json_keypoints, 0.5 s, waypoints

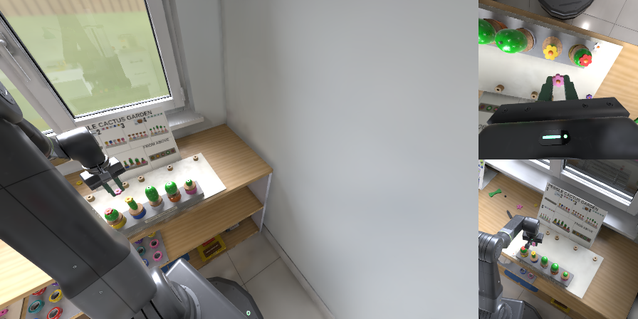R 485 -130 162, 1 0 -100, 5 100 0, 21. Base. Camera -120 -68 702, 43 -59 -69, -81 -59 0
{"arm": {"points": [484.0, -130.5, 282.2, 483.8, -150.9, 162.2, 485.8, -109.7, 162.3]}, "base": [0.0, 0.0, 0.000]}

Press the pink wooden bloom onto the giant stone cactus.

{"arm": {"points": [408.9, -201.6, 314.1, 410.9, -217.4, 194.1, 406.8, -186.4, 194.1]}}
